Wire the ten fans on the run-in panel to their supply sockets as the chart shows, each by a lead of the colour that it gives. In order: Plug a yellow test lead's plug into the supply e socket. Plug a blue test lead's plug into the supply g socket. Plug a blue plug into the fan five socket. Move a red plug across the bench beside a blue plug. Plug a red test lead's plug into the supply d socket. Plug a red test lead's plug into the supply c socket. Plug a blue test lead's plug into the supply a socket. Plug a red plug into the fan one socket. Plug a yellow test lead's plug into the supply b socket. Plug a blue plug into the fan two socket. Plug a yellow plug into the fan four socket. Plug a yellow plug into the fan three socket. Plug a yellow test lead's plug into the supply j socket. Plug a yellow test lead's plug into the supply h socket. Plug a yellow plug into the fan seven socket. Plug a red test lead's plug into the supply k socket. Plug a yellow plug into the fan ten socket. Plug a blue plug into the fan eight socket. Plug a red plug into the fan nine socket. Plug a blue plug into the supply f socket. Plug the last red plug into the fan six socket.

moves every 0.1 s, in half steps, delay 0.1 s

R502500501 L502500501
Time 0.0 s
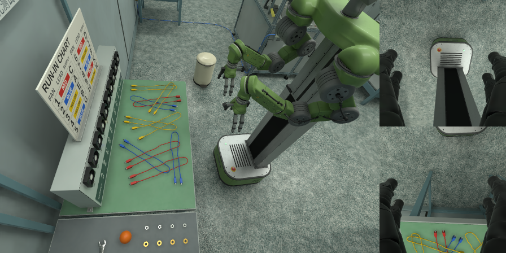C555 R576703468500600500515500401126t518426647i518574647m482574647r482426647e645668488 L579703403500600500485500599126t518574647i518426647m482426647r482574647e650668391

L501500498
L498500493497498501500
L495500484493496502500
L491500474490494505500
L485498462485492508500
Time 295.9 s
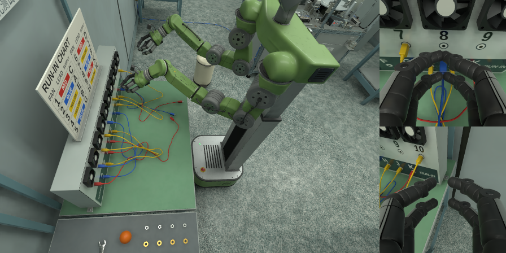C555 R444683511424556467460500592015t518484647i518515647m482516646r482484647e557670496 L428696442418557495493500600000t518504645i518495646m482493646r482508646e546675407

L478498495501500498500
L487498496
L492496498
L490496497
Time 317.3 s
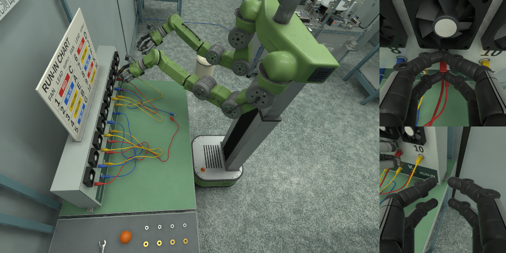C555 R444683511424556467460500592015t518484647i518515647m482516646r482484647e557669496 L420696460417556495493500600000t518504645i518495645m482493646r482509646e536665419

Lt500487492i500522486m500524485r500475485
Lt500505500i500499499m500501498r500498498
Lt500511501i500490501m500491500r500507500
Lm500490501r500508501
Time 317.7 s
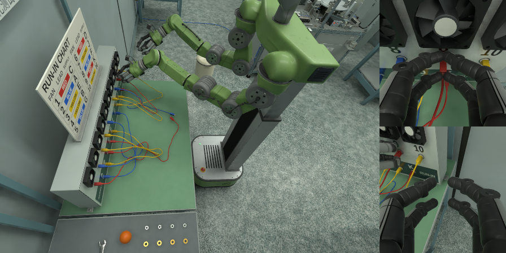C555 R444683511424556467460500592015t518484647i518515647m482516646r482484647e557669496 L420696460418556495493500600000t518509645i518493645m482491646r482510646e536665419

L505498497m500490501r500508501
Lt500502501i500496501m500496501r500503501
Lm500499500
L513488498m500501500r500499500
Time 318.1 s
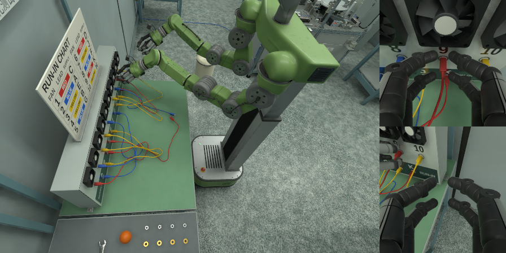C555 R444683511424556467460500592015t518484647i518515647m482516646r482484647e557669496 L421696460418556495493500600014t518515647i518485646m482483647r482516647e536665419

L536472499
L556450491m500501500
L560430475499500502500
L561438461499500504500
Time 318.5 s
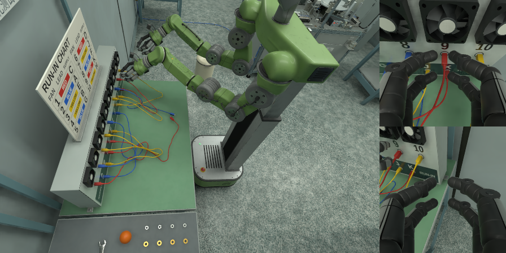C555 R444683511424556467460500592015t518484647i518515647m482516646r482484647e557669496 L430687458417556495494500600014t518515647i518485646m482484647r482516647e543667416

L559474454
L546500460499498502500
L523504480
L506500494
